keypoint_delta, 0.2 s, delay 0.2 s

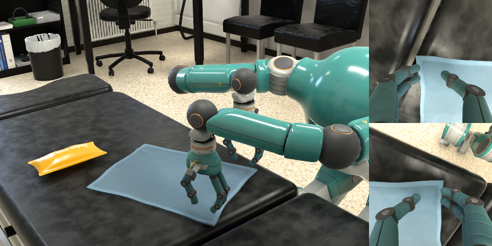R 144 645 1193, 0 100 0, 87 0 -49, 40, tips 0 -29 146, 12 28 147, -12 28 147. L 22 646 975, 0 100 1, -87 0 50, 41, tips 0 30 146, 12 -28 147, -12 -28 146. Camera 693, -2 40 91, 100 4 0

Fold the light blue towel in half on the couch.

R499529500503500497495500501t500499500i500500500m500500500 L502530496505501498497501503t500500500i500500500m500500500
